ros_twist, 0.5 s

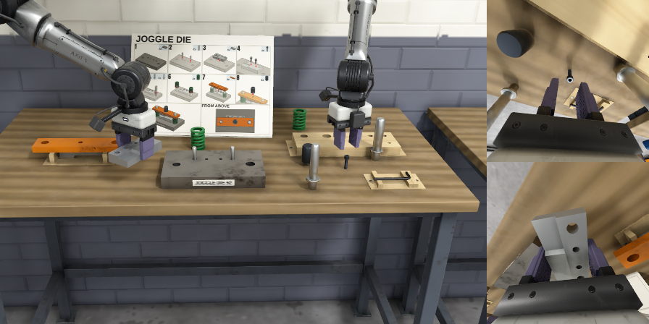R -13 -155 85, 0 -1 -100, -77 -64 1, 58. L 81 364 78, 1 0 -100, 0 100 0, 32. Base. Camera 1181 -300 636, -85 30 -44, 32 95 2

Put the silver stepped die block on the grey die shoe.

right_twist: {linear: {x: 0.018, y: 0.228, z: 0.034}, angular: {x: 0.00, y: 0.00, z: -1.19}}
right_gripper: {position: 0.048}
left_twist: {linear: {x: 0.000, y: 0.000, z: 0.000}, angular: {x: 0.00, y: 0.00, z: 0.00}}
left_gripper: {position: 0.032}
cmd_vel: {linear: {x: 0.000, y: 0.000}, angular: {z: 0.000}}
